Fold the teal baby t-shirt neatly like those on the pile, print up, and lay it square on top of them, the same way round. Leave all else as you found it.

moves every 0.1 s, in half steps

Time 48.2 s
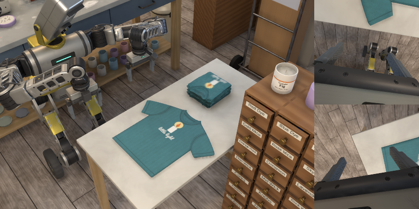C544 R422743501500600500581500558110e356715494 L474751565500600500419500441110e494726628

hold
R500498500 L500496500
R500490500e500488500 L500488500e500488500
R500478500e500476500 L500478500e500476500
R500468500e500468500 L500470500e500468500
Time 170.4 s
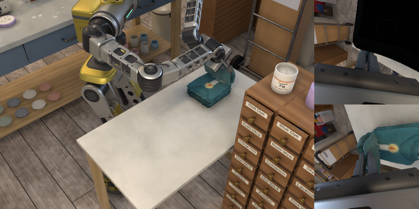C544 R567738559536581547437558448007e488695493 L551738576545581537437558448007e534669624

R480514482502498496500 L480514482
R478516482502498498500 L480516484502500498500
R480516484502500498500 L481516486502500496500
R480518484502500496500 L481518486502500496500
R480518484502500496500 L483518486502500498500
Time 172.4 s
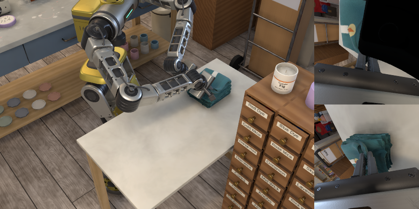C544 R551760547542575552442566452007e468707481 L536760564550576542442565452007e525685603

R496520498 L496520498
R496518498 L496518498
R498516498 L496514500
R500510498 L498508500
hold
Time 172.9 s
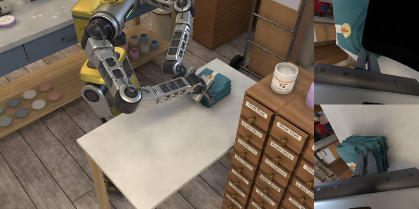C544 R551764546542575552442566452007e467709481 L536764564550576542442565452007e524688602

hold
R498500498
R498498498500502500500 L498502500500502500500
R496498496 L498502498
R496500496500502500500 L498502496500504500500
R496500496500504500500 L498500496500504500500
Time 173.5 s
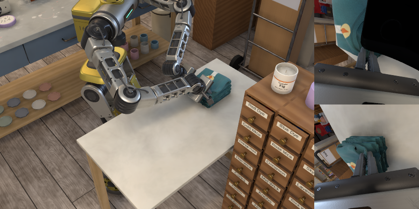C544 R550764545543575551441566453007e466709480 L535764563551576541441566453007e524688602

R494500495500504500500 L496500498500504500500
R495498493500504500500 L496500498500504500500
R495500493500504500500 L498500498500504500500
R494500495500504500500 L498500498500504500500
R494500497 L498500498
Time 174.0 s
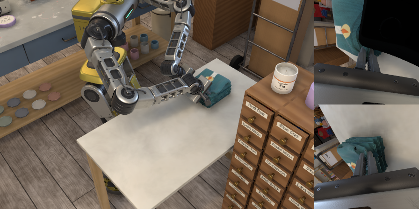C544 R549764544545575549440566455007e464708479 L535764562553575539439566455007e524688602

R496500498500502500500 L498500498500502500500
R498502496 L498500498500502500500
R498502496500502500500
hold
hold
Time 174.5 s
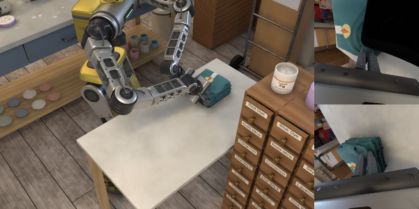C544 R548764543545575549439566456007e464708479 L534764562553575538439566456007e523688601

hold
R500500500500500500514 L500500500500500500514
hold
hold
R498500498 L496500500
R495500493500500502500 L492500497498500502500
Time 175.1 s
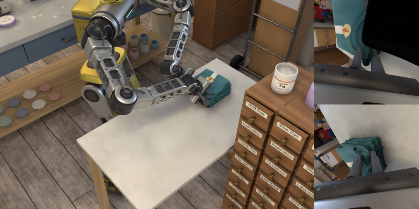C544 R548764543545575549439566456021e463708478 L534764562553575538439566456021e523688601

R493500489498500504500 L486500497498500504500
R493498487496500504500 L484500498497500506500
R493498487497500506500 L484500498497500506500
R493500487497500506500 L484500496495500506500
R493498487495500506500 L484498496495500506500
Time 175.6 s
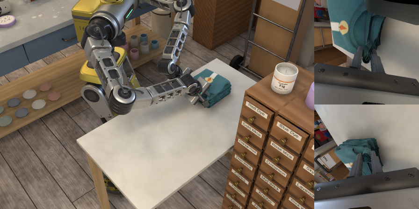C544 R546764540542578547436562454021e462707477 L530764561550579536436561454021e524687602

R493498487495500506500e502486496 L484498496495500506500
R493498487495500506500 L484498494495500506500
R493498487495500506500 L486496497495500506500
R493498489495500508500 L488496497495500506500
R495496493495500508505 L488496497495500508505
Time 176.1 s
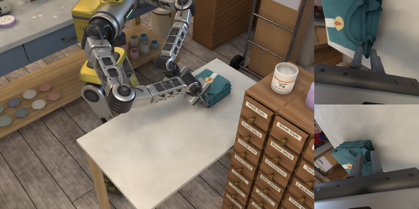C544 R544763536537582543433556452021e463704477 L526763560546583532432556452021e525687603

R496494496495498508500 L490496497495500508500
R496494496493498509503 L494496499493500507500
R494492495491498511500 L494492499489498511500
R495488493489498513500 L494488497487498513500
R497484494487498513500 L494484497485498513500
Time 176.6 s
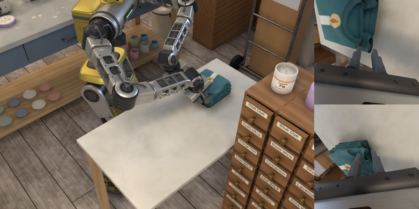C544 R543761535528588537428545447025e466701478 L524761560537589525428545447026e528685608

R496480496487498513504 L494480497485498511503
R496476498488498515500 L496476498487498511500
R496472498489498513500 L498472498487500511500
R496470498489498513500 L498472498487500511500
R494468499489496513503 L498472496487498511503
